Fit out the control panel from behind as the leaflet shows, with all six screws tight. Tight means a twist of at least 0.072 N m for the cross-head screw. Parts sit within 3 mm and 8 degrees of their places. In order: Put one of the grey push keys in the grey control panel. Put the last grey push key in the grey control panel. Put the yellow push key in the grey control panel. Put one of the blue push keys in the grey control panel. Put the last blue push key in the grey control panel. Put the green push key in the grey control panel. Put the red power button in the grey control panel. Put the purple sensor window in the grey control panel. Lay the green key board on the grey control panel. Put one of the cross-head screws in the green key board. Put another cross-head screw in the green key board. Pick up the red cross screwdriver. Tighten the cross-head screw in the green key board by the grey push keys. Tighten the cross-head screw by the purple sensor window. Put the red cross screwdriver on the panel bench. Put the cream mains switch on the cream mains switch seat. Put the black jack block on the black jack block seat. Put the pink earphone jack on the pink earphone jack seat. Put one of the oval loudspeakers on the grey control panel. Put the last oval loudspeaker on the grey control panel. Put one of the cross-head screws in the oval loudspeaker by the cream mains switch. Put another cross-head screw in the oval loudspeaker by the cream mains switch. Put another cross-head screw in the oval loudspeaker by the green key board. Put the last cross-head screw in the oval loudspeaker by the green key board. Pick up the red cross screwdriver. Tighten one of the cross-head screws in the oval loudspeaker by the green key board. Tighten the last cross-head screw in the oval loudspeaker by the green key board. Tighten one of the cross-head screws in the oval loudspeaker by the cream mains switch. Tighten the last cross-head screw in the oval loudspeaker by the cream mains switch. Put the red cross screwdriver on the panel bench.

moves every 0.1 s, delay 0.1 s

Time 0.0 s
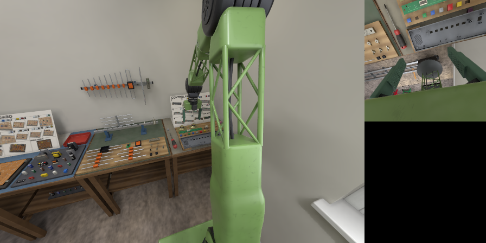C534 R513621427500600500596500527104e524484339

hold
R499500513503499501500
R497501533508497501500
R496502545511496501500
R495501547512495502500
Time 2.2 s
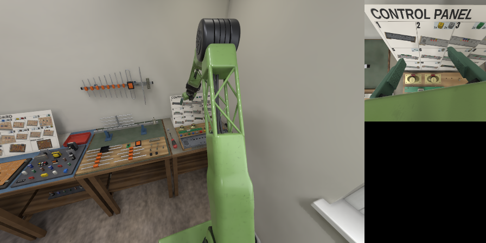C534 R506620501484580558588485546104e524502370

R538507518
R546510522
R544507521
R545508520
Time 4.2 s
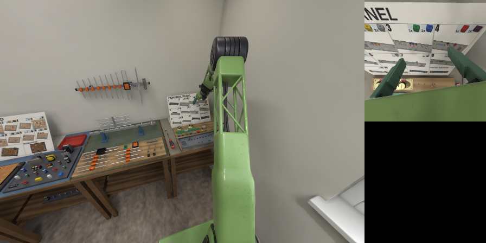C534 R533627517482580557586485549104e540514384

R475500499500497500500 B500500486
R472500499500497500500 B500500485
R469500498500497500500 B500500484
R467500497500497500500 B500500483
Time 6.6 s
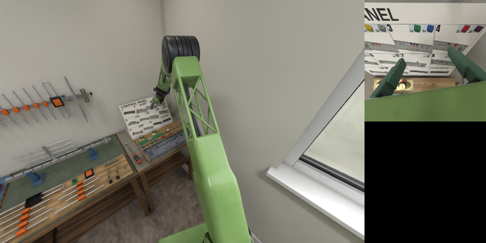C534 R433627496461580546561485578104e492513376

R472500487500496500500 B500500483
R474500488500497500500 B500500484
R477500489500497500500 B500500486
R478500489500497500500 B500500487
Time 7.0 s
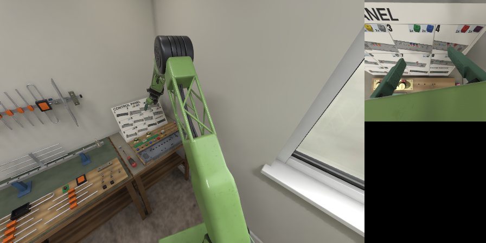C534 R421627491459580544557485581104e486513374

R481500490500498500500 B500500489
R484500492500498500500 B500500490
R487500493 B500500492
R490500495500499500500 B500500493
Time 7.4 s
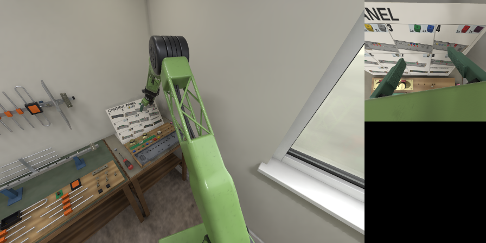C534 R414627487458580543555485582104e483513372

R492500496500499500500 B500500495
R495500498 B500500497
hold
R501500500
R502500501 B499501500
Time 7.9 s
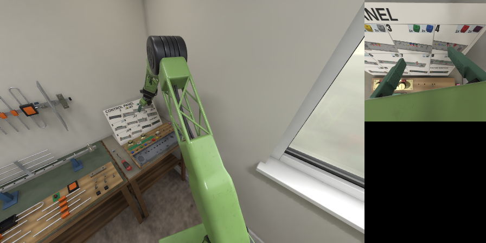C534 R412627486457580543554485583104e481513372

R502500502 B499502500
R502500502 B499503500
R503501504 B498504500
R505499504 B497505500
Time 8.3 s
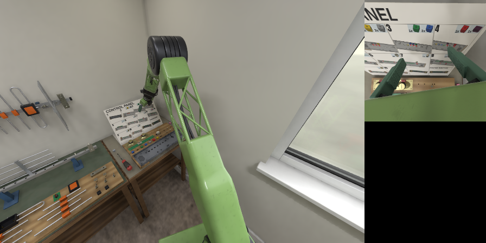C534 R413627486457580543554485583104e482514372

R505500505 B496505500
R505500505 B496506500
R506500506 B497508500
R506500507 B496508500
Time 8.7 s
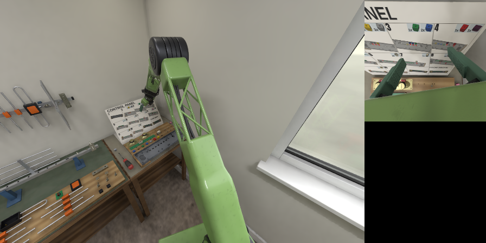C534 R415627489457580543554485583104e483514373

R507500507 B495508500
R508499507 B495509500
R507501509 B494510500
R509499509 B494511500
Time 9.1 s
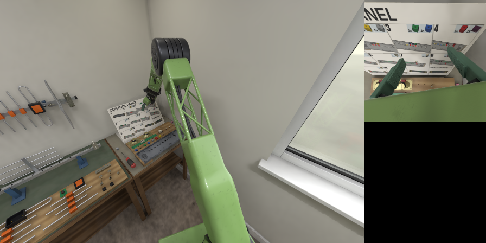C534 R418627492457580543554485583104e485515375

R509500509 B494512500
R510501510 B493512500
R510500510 B492512500
R510500510 B493513500
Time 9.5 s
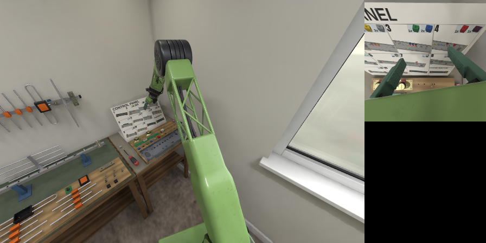C534 R423627496457580543554485583104e487517378

R510501511 B493514500
R511500512 B492514500
R512498511 B492514500
R511500512 B492514500
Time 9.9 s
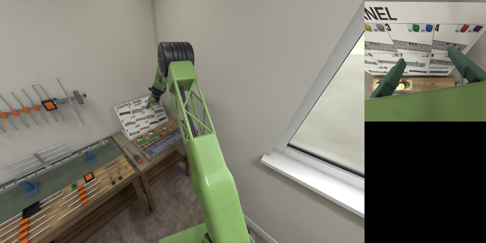C534 R427627501457580543554485583104e489518380

R512500512 B492514500
R512500512 B492514500
R512501512 B492515500
R511501512 B492515500
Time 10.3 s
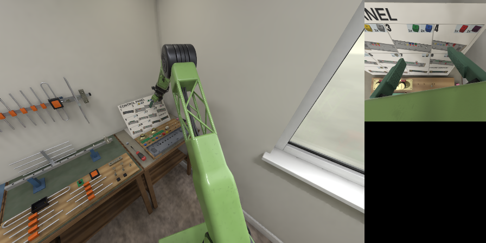C534 R432627506457580543554485583104e492520383

R511500512 B492514500
R513499512 B492514500
R512500512 B492515500
R511499511 B492515500
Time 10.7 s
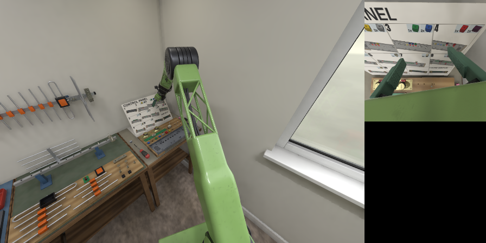C534 R438627512457580542554485583104e495523387

R510500511 B492514500
R511501512 B492513500
R511501512 B492513500
R511500510 B493513500
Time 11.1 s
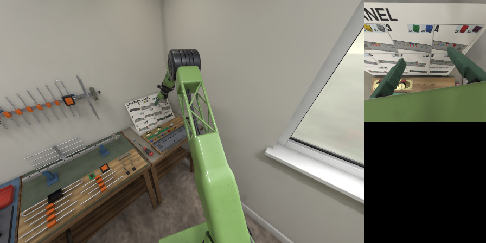C534 R443627517457580542554485583104e498525390

R509500509 B494512500
R509500510 B494511500
R509500510 B493511500
R509499509 B494511500
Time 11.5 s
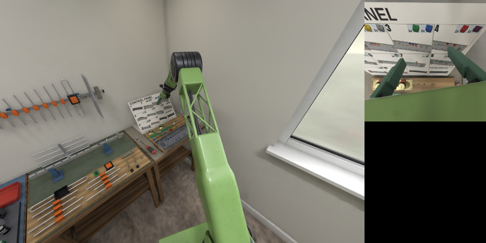C534 R447627521457580542554485583104e500527393

R508499508 B495510500
R507501508 B494509500
R507500506 B495509500
R505500506 B496508500
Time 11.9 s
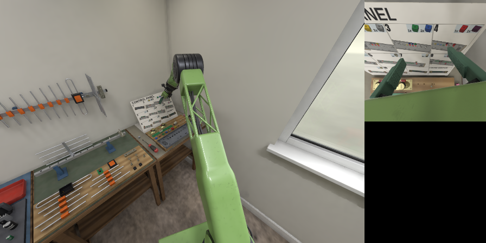C534 R451627525457580543554485583104e502529395

R505501506 B496507500
R506499505 B497506500
R504500504 B497505500
R504500504 B497504500
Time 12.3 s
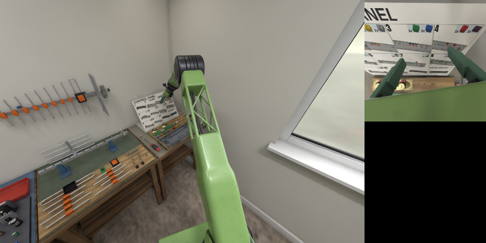C534 R453627527457580543554485583104e504531396

R503500503 B498504500
R502501502 B499503500
R501500501
B499501500
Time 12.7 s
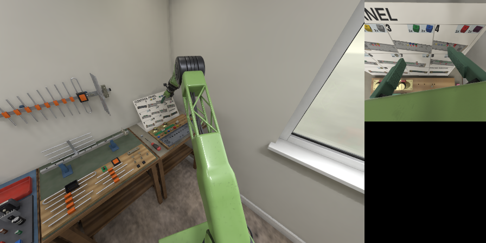C534 R454627528457580543554485583104e504531397

R500500501
R500500500
hold
hold
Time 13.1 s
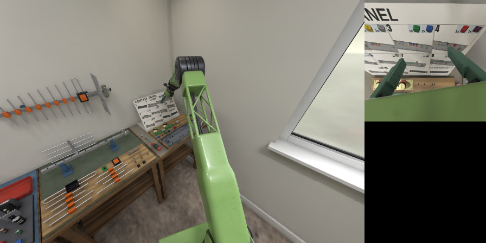C534 R454627528457580543554485583104e504531397

R504514494
R509529489
R510534488
R509533487
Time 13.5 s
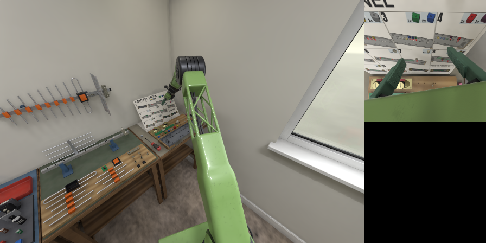C534 R457635525457580543554485583104e505532398

R509533487
R509531488
R506519493
hold
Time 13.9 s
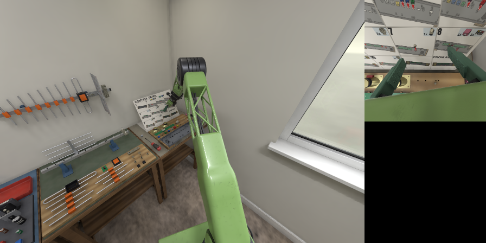C534 R461649520457580543554485583104e506533399

hold
hold
R518501494495500496500
R535502489491500491500
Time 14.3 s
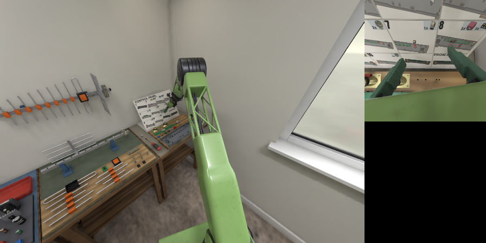C534 R462649519458581542554485583104e508533399

R542501487490500490500
R539502486490500490500
R540501486490500490500
R541501486490500489500
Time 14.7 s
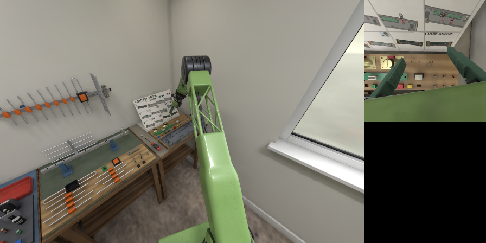C534 R479650514470591529552490585104e514530398

R542501485490500489500
R541500485490500490500
R541500486490500490500
R541501486489500489500
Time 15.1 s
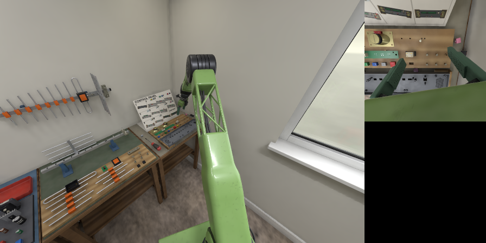C534 R498650507485598515551495586104e519530398

R542500485489500489500
R539499486491500490500
R524500492494500494500
R507500497
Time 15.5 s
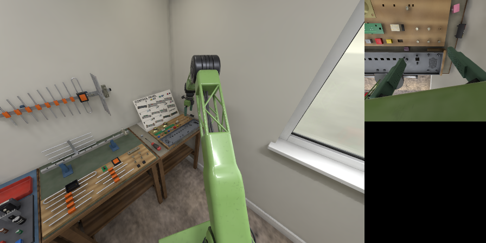C534 R515650501499600501550500586104e523531400

hold
hold
R497502497500508500497
R495504493500516500494
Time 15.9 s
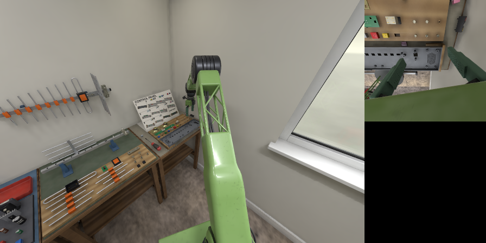C534 R515650501500600500552500586104e523531399

R494504492500518500500
R494504492500518500496
R494504492500518500500
R494504492500518500497
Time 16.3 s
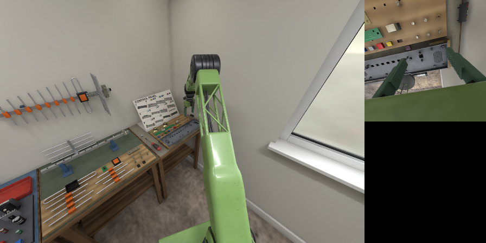C534 R513652497500600500573500568094e521529398

R494504492500518500500
R494505491500518500497
R495504492500518500500
R495504492500518500497
